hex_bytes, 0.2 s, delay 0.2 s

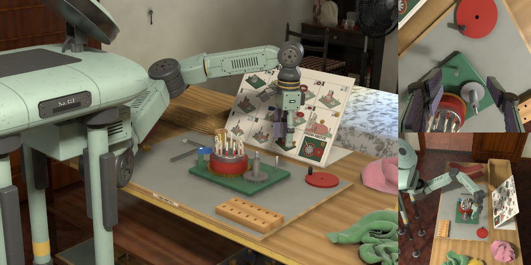R 257 619 1655, -1 100 -1, 16 -1 -99, 71. Base. Camera 763, 0 34 94, 100 -1 0

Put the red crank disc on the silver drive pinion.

9E289C9877FD7FC7BA14C800800800
